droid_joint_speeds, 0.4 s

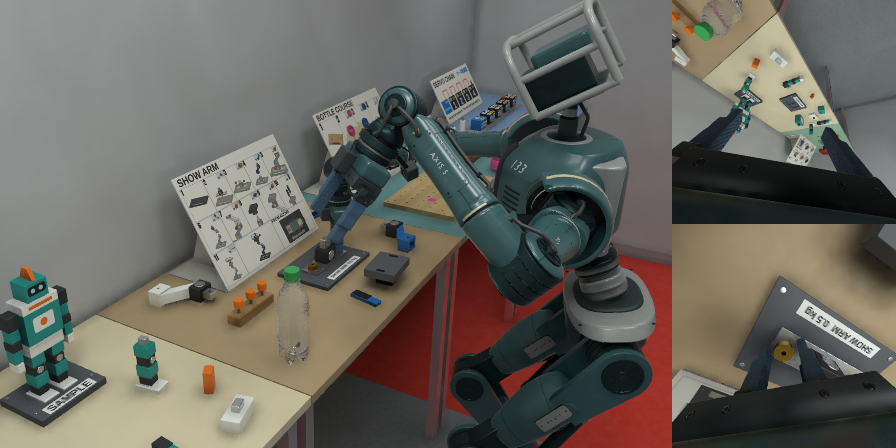R joints 77 35 -84 79 -100 84 -161, 543 -199 37, 2 2 -100, -41 91 1, 36. L joints 120 74 -77 104 79 -107 47, 441 443 405, 52 24 -82, -42 91 0, 110. Torso joints 275. Base. Camera 245 1434 861, 16 -89 -42, -98 -18 0

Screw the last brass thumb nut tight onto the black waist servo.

[0.00, 0.00, 0.00, -0.01, 0.01, 0.00, -0.09, 1.00, 0.00, 0.00, 0.00, 0.00, 0.00, 0.00, 0.00, 0.00, 0.000, 0.000, 0.000, 0.000]
